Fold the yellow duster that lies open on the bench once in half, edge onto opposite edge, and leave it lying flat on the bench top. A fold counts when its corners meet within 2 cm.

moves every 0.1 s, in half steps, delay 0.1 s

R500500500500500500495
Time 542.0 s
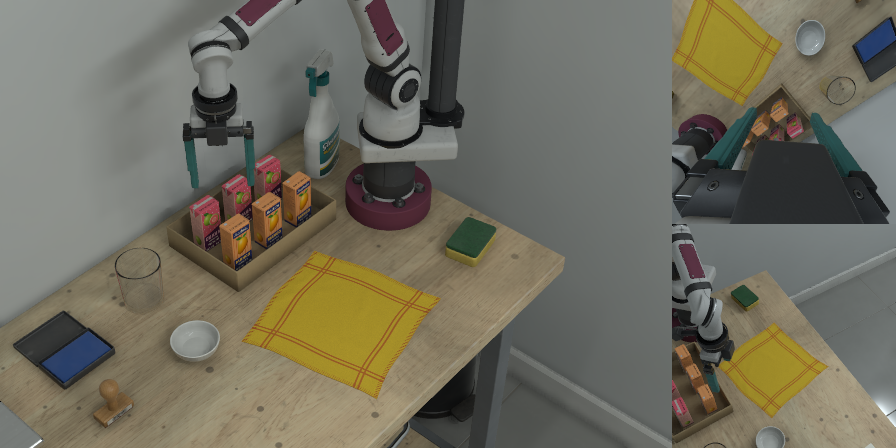C542 R452776581500600500400500495080

R504506499500502500500
R515518498500506500483
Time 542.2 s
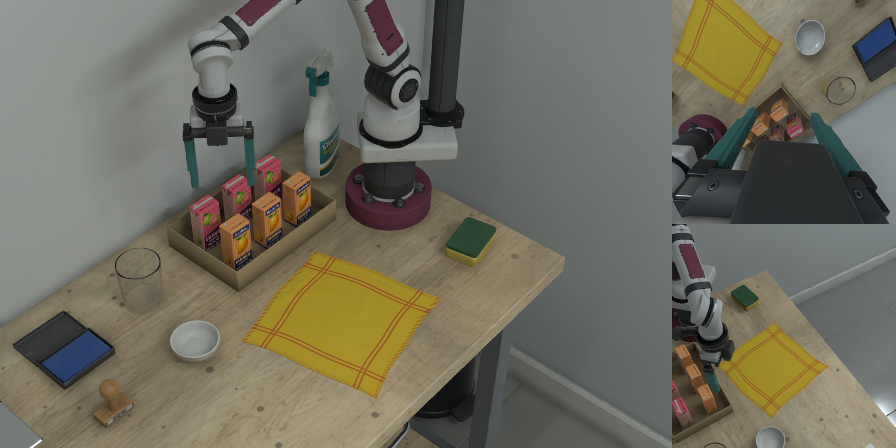C542 R452777581500600500400500495076

R531540494500514500500
R550564492500520500487
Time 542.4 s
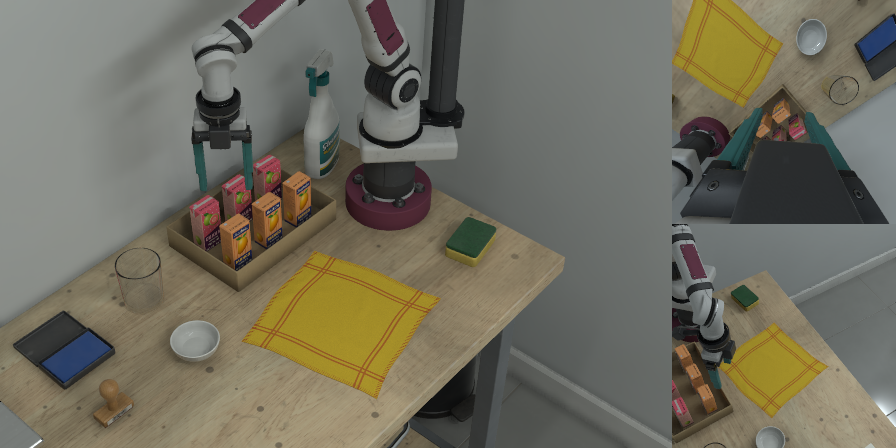C542 R454779581500600500400500498063

R559580492500524500500
R561586491500528500487
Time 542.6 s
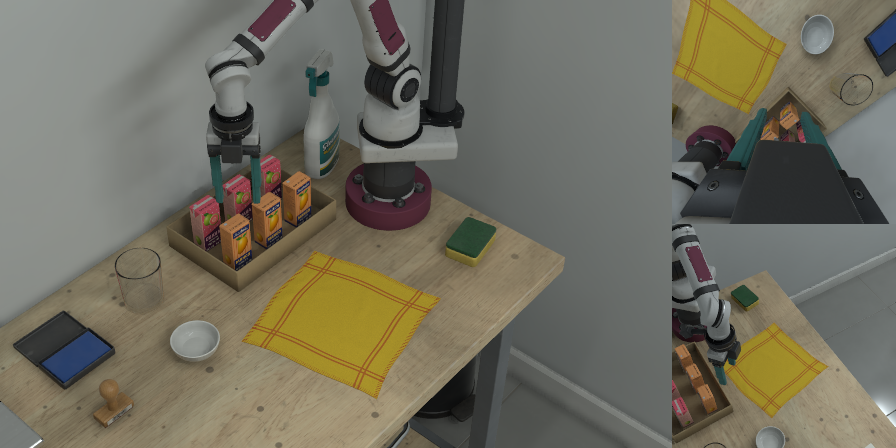C542 R460787580500600500400500506050

R555590491498530499500
R548592491498528499491
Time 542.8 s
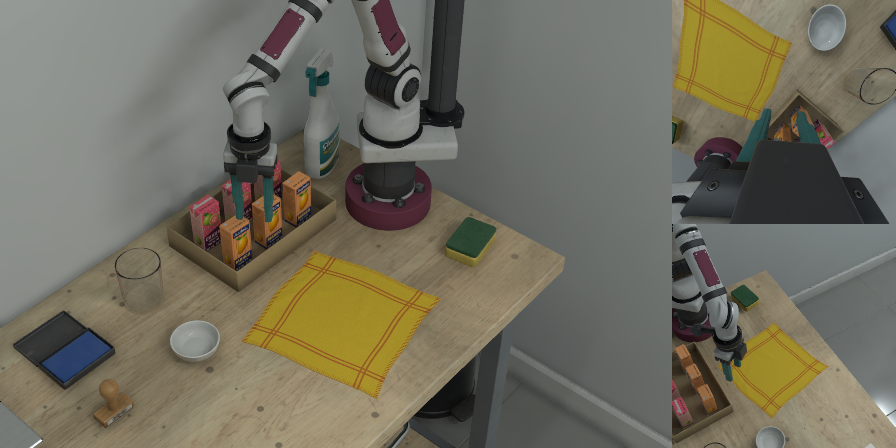C542 R466796579499600501401499516037

R542596493499528498500
R533600495501528498500
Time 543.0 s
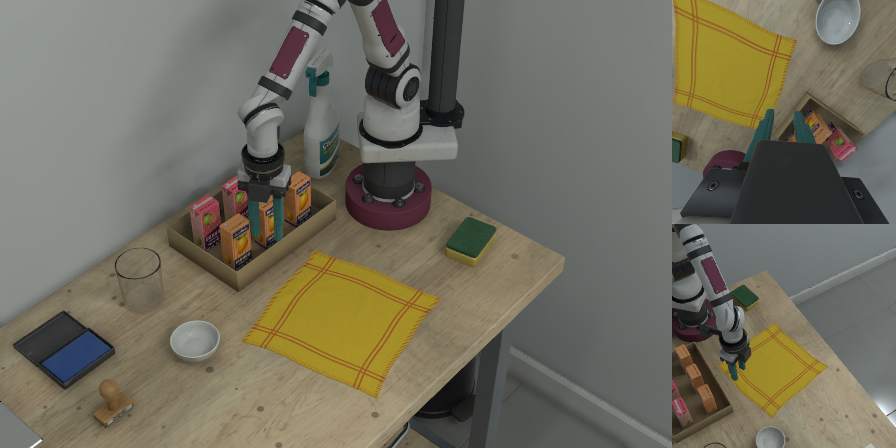C542 R470806578499600500403499526028

R521594498500528500500
R513582498498526501500
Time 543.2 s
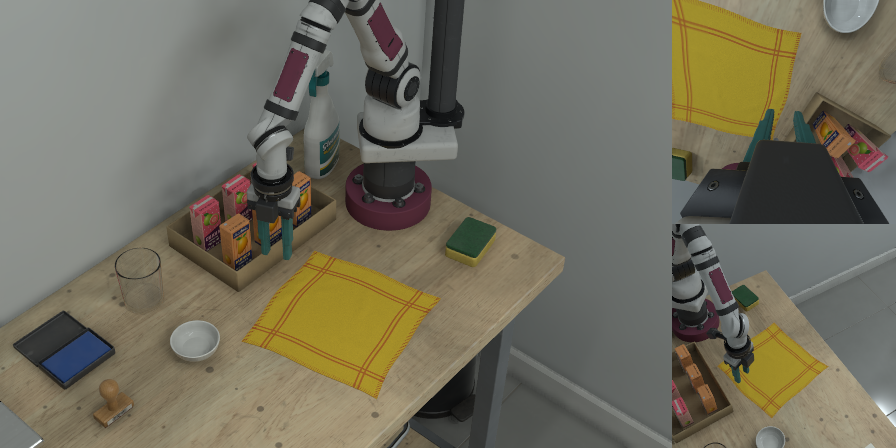C542 R473816578500600501407500536028

R506562500498522499500
R502540501498516499500
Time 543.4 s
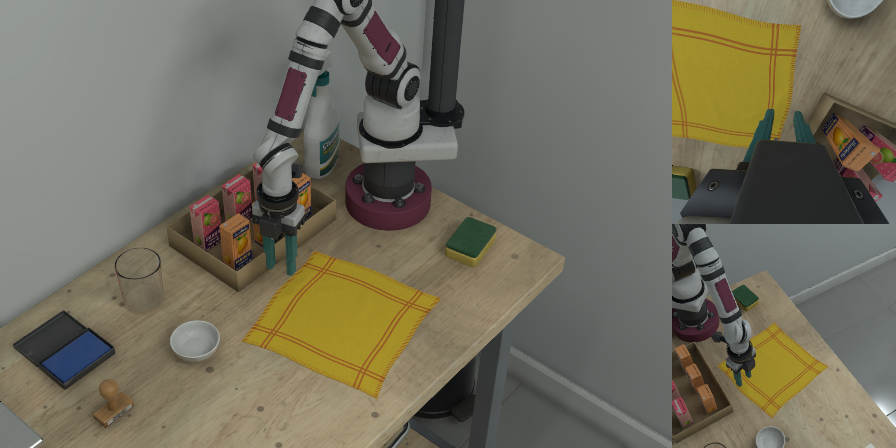C542 R475824578500600500410500544028

R500520500498510499500
hold
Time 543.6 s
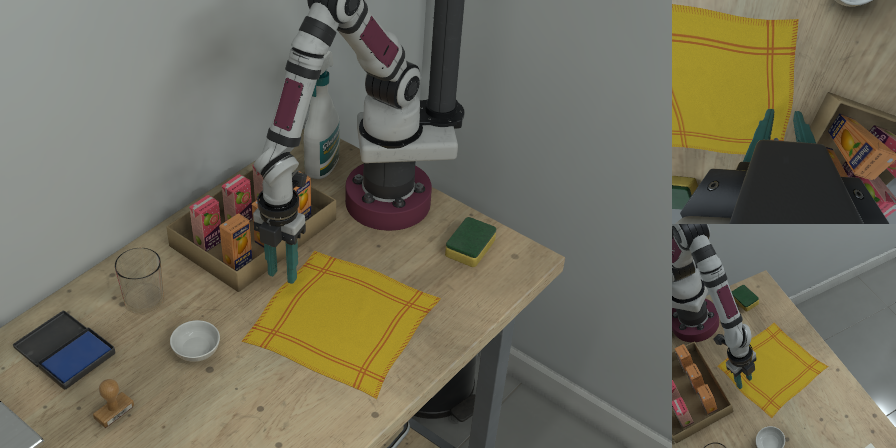C542 R475828578500600500413500549028

R500502500
hold
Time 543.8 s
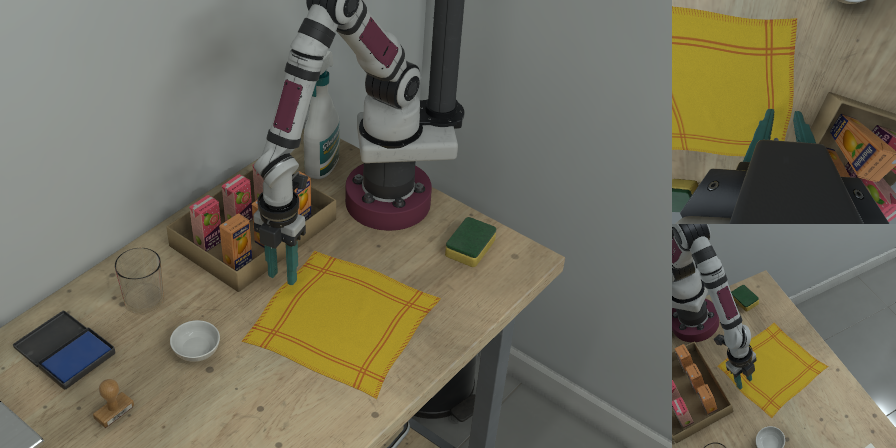C542 R475828578500600500413500550028

hold
R498510501
R494528505
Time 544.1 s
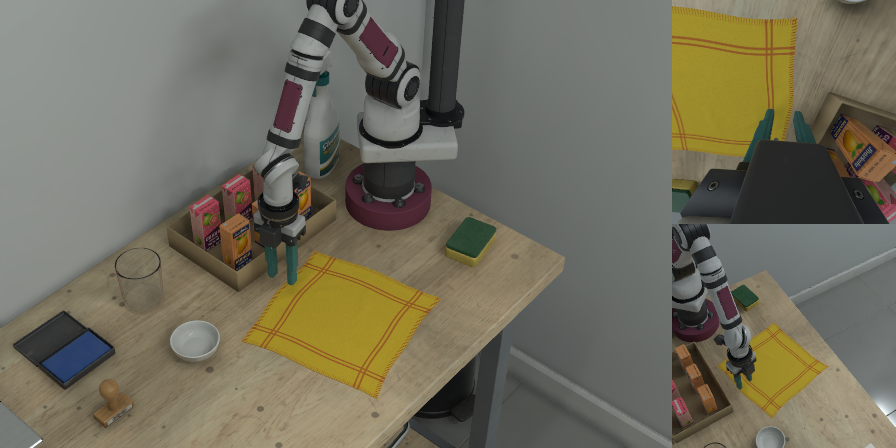C542 R475828578500600500413500550028

R494542505
R497546503
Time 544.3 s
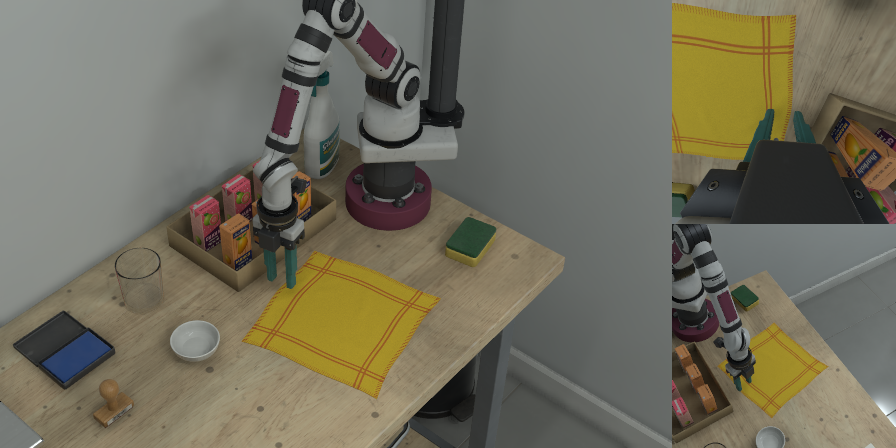C542 R474832579500600500413500550028

R498540501499500502500
R498526501
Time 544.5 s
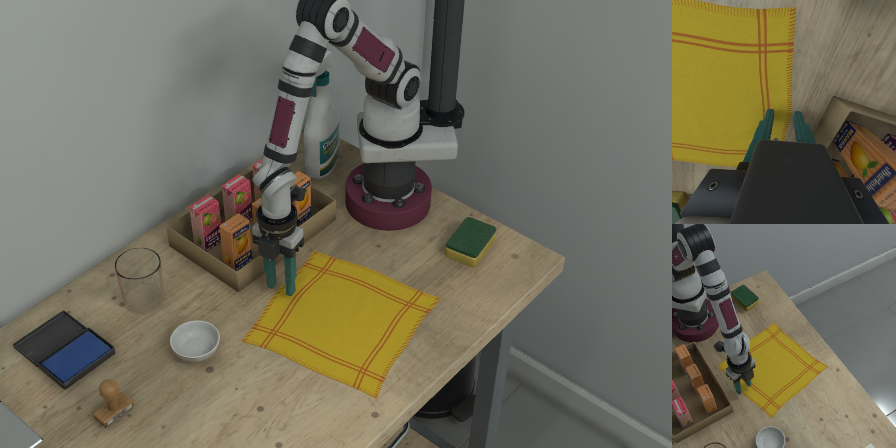C542 R474837579500600500413500550028

R502514501
R505504497500500500472
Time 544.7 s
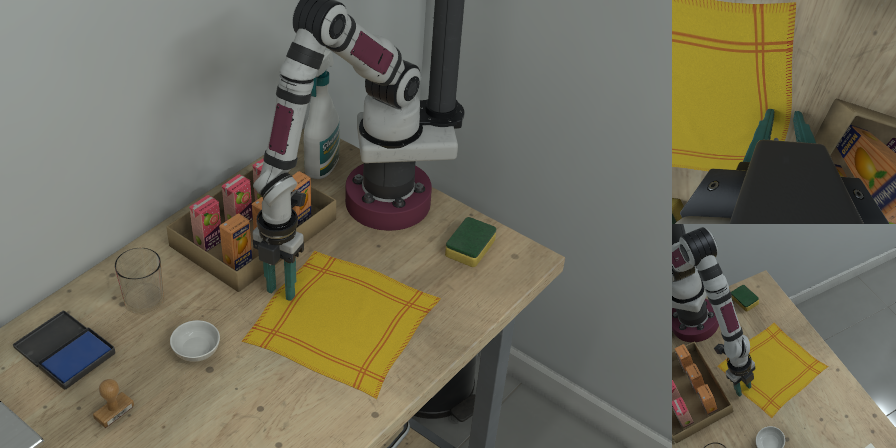C542 R474839579500600500413500550028

R510502495
R515502492
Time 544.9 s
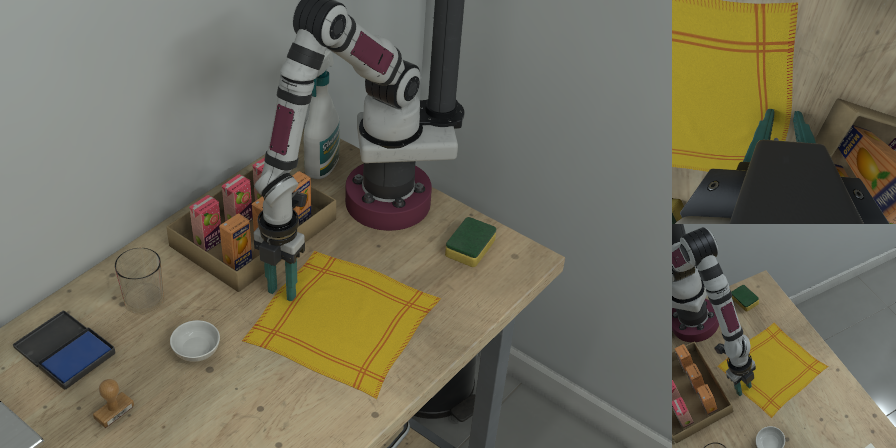C542 R474839579500600500413500550028

R512502493
hold
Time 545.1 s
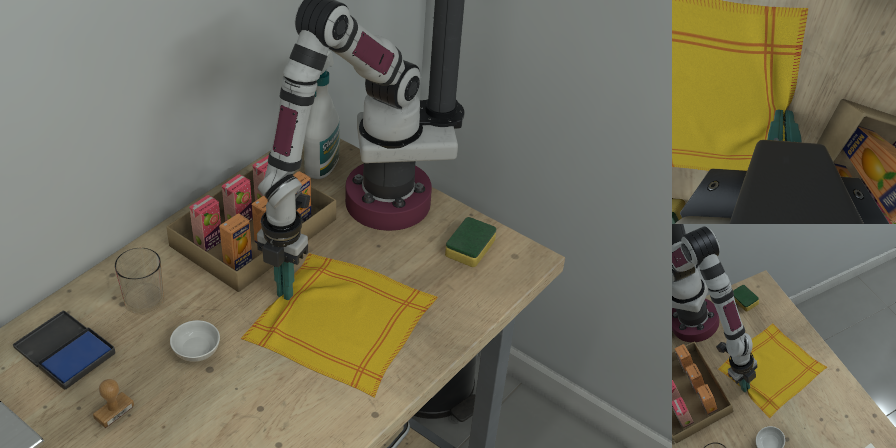C542 R476839578500600500413500550002

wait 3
R502502499
R505492497
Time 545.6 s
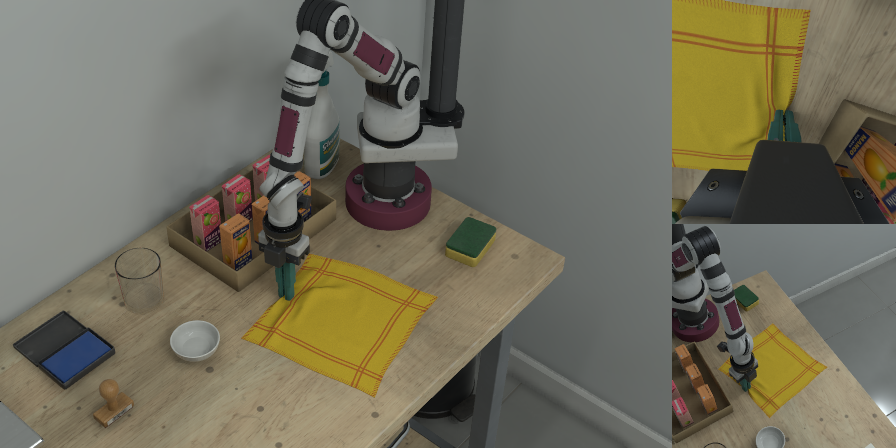C542 R476839577500600500413500550002

R510480495
R522458488
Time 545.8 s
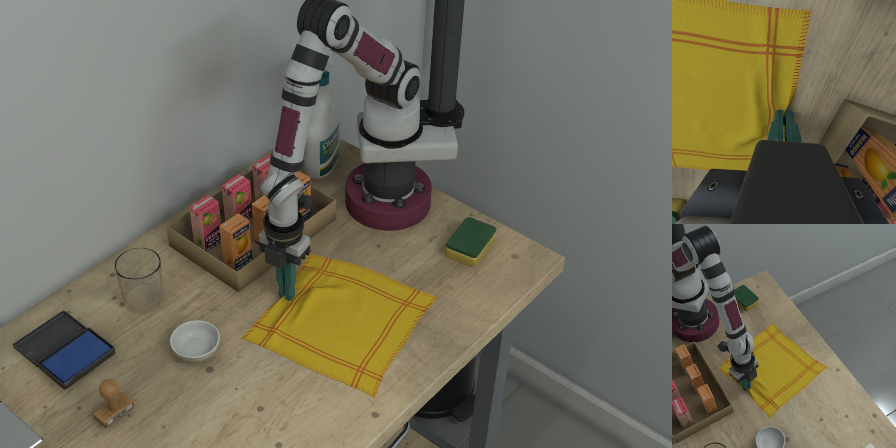C542 R477839577500600500413500550002

R537442480
R550440471
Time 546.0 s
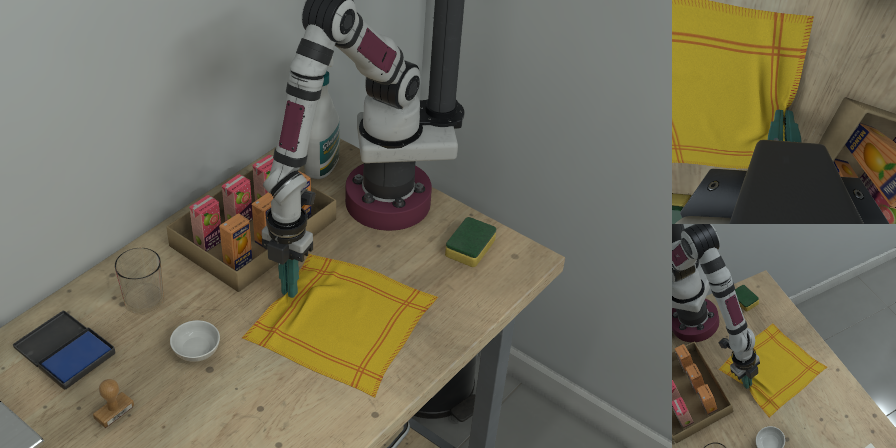C542 R478835576499600500413500550002

R558448467
R565460463501500498500
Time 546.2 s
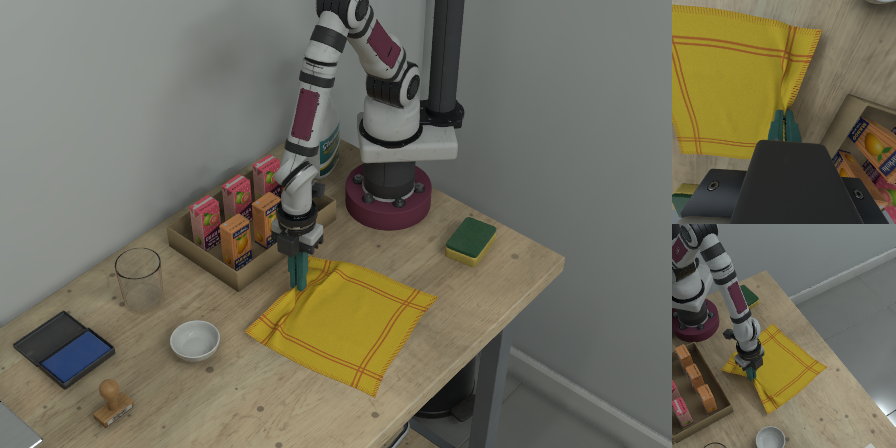C542 R483828573499600500413499550002

R570472460
R574484459
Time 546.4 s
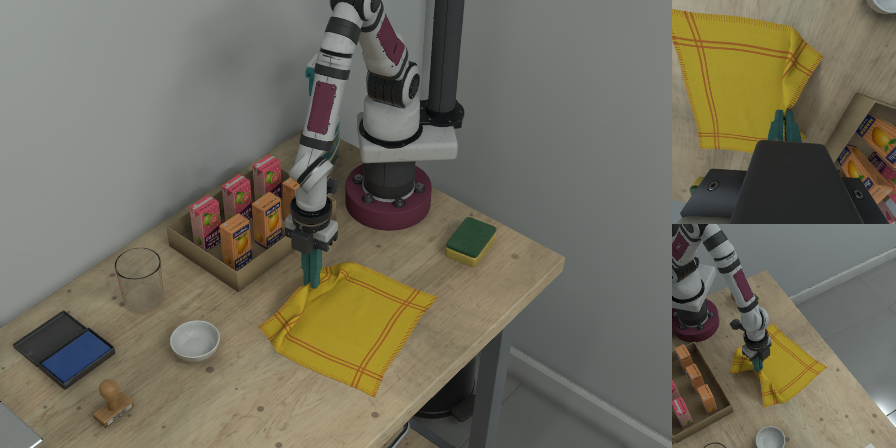C542 R490824570499600500413499550002

R575494457
R575506457
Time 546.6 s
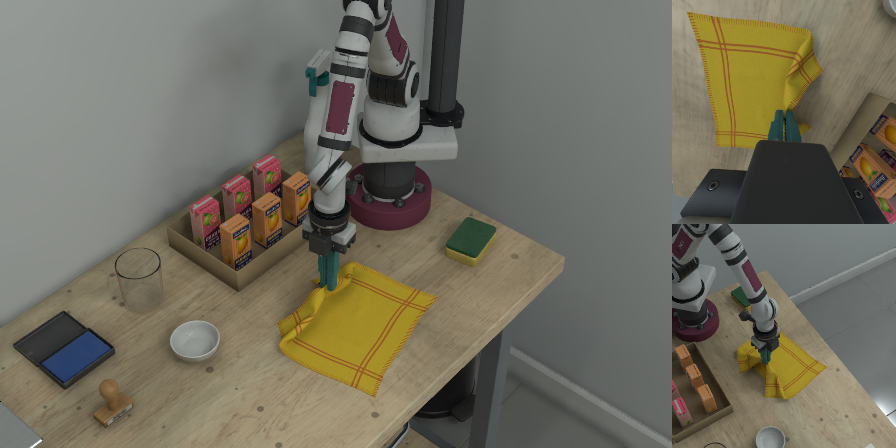C542 R497822566499600500413499550002

R575514457
R574522459
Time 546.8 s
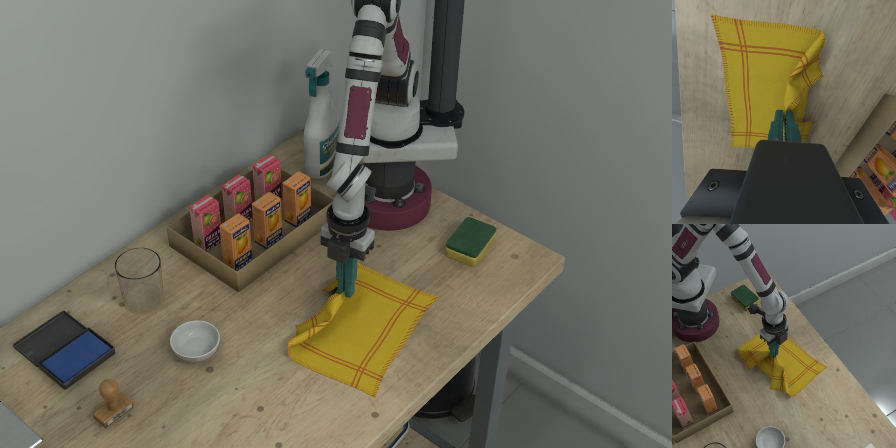C542 R505822561499600501413499550002

R573530459
R568538462
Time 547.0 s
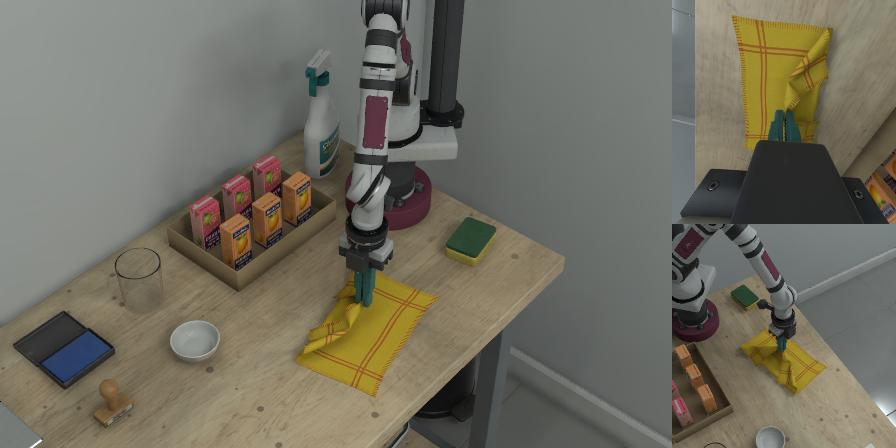C542 R510824558499600501413499550002

R563544464
R553546470
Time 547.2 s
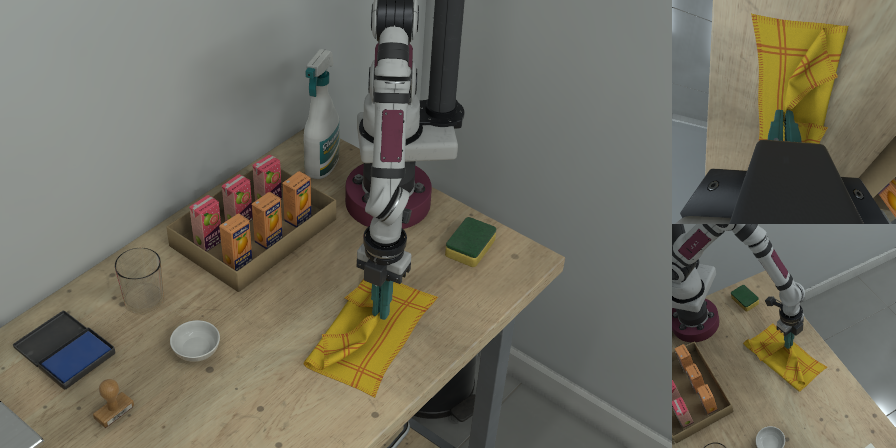C542 R517827554499600501413499550002

R540544476
R525532485
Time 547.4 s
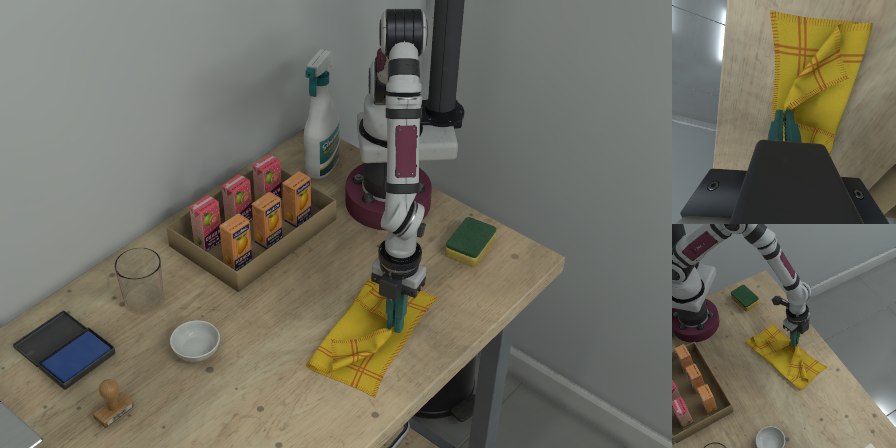C542 R523832551499600501413499550002

R515522492
hold
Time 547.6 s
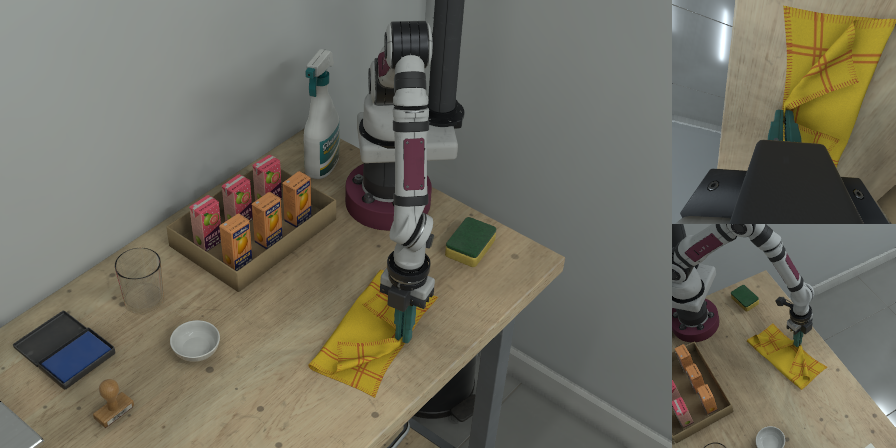C542 R528837548499600500413499550002

R502504499500500500500
hold
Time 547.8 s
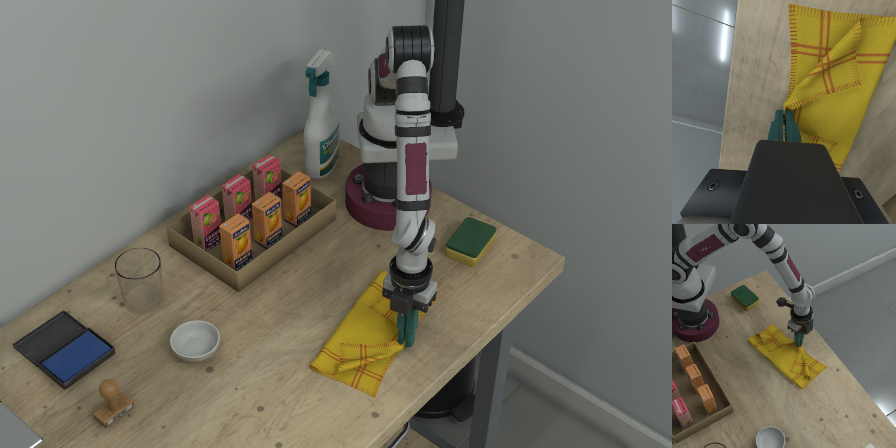C542 R528838548500600500413500550002

hold
R500498500500500500526
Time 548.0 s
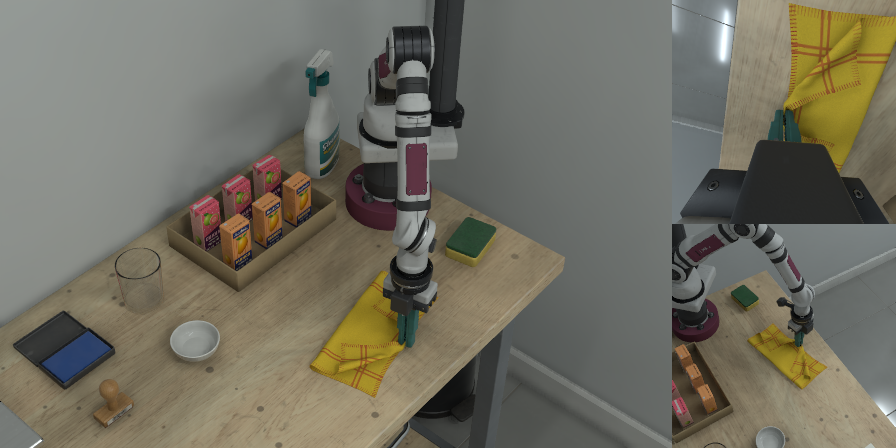C542 R528838548500600500413500550002

R500492500
R500476500
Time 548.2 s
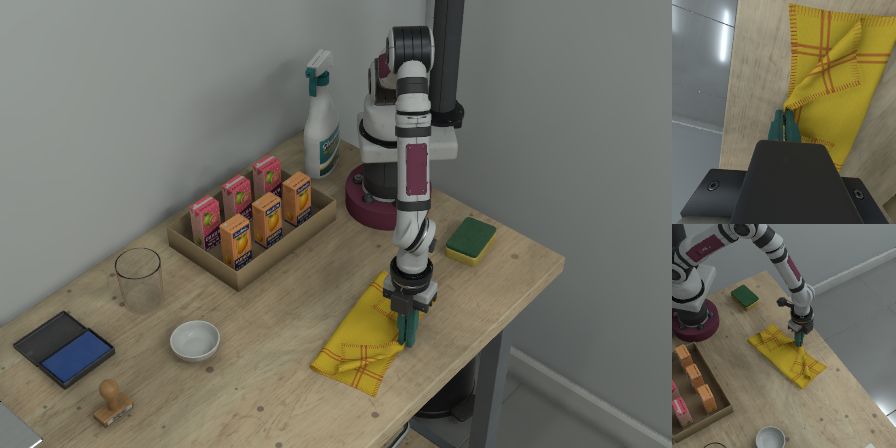C542 R528838548500600500413500550002

R499456504500498500500
R489436522500490500500
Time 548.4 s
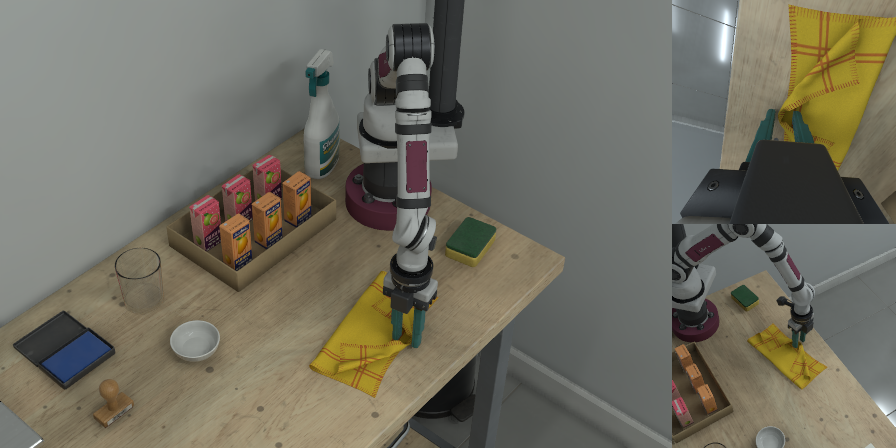C542 R528837548500600500413500550025

R477428543500478500500
R465444569502464501500
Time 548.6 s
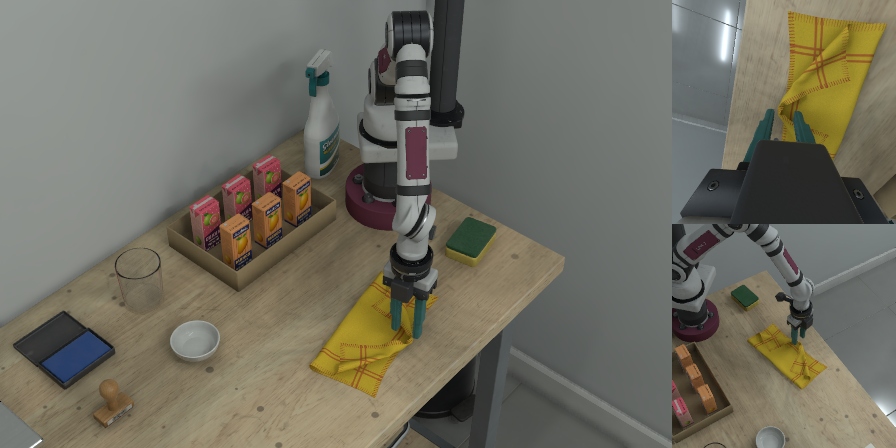C542 R528830549500600500412500547028

R461470584502454501500
R462498580502450501500
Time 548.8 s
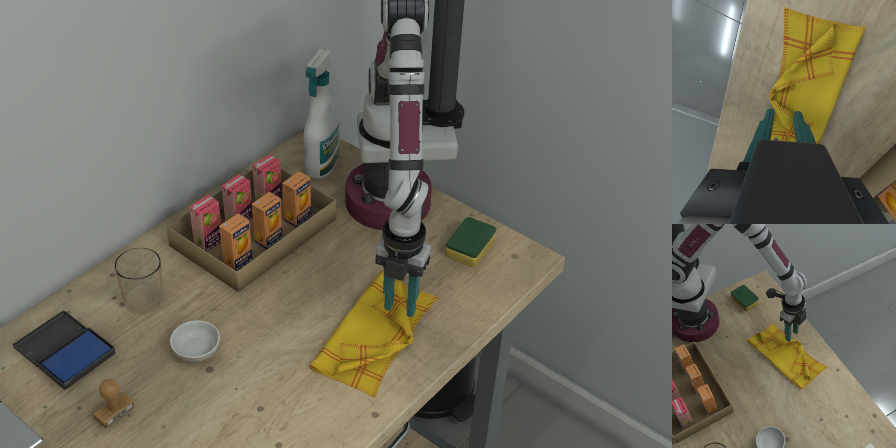C542 R524823556500600499407500537028

R468516568502454501500
R479522544504462501500
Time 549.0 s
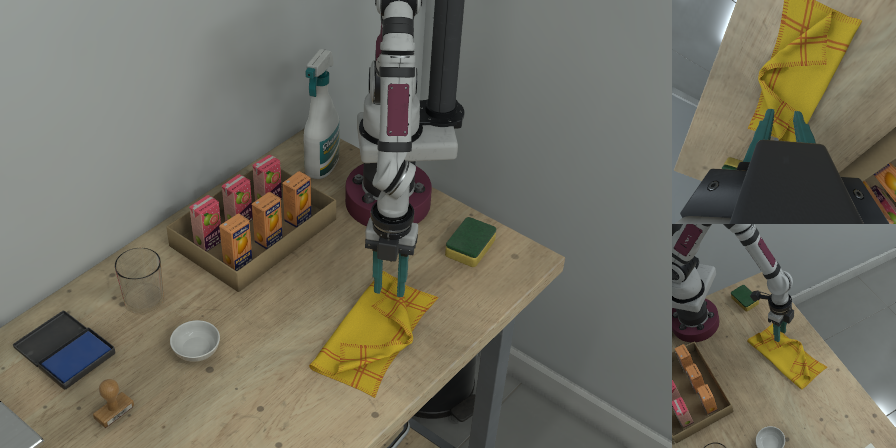C542 R521822564500600499402501520028

R489522522502474501500
R495514509502486501500
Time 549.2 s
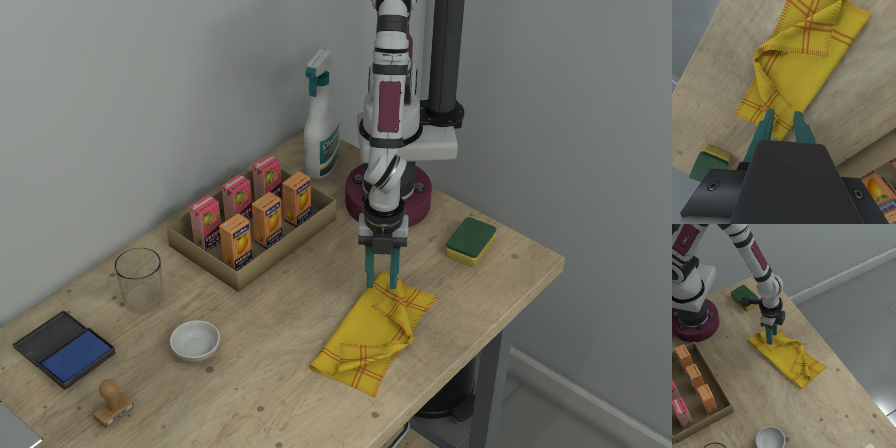C542 R518825569500600499400500506028

hold
hold
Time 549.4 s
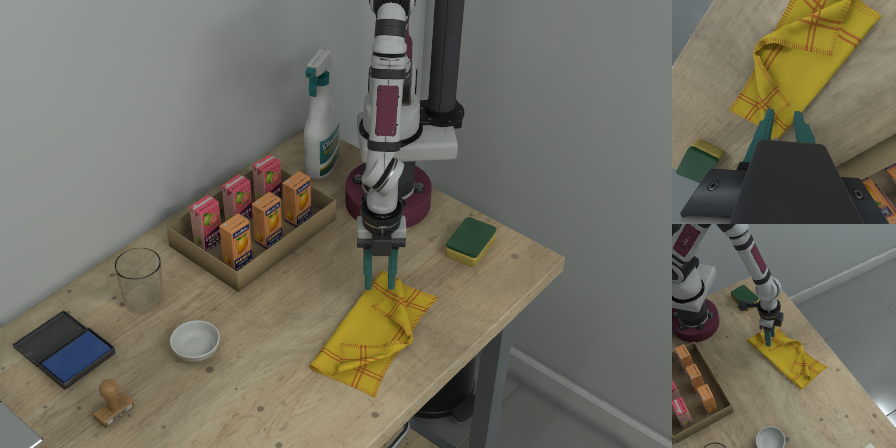C542 R518826570501600500400501500028

hold
R498522499500502500500
